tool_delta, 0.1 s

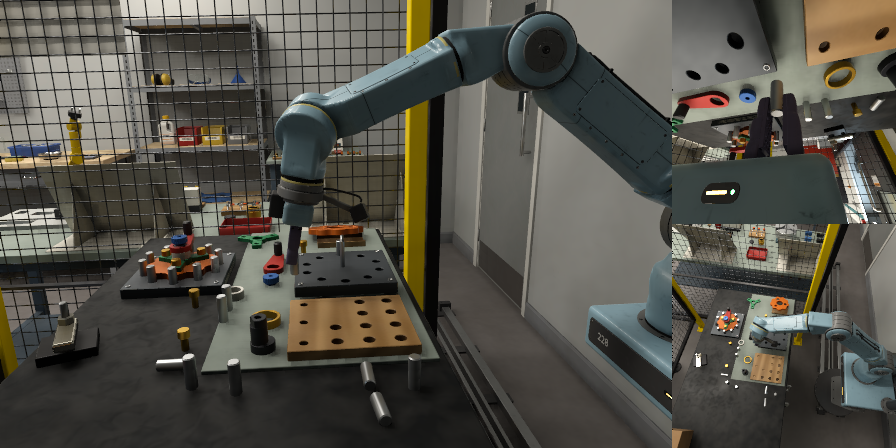R -73 245 705, -18 98 -1, 6 0 -100, 13. Base. Camera 318, -1 27 96, 100 3 0

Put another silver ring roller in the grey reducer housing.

R535493493500500500488
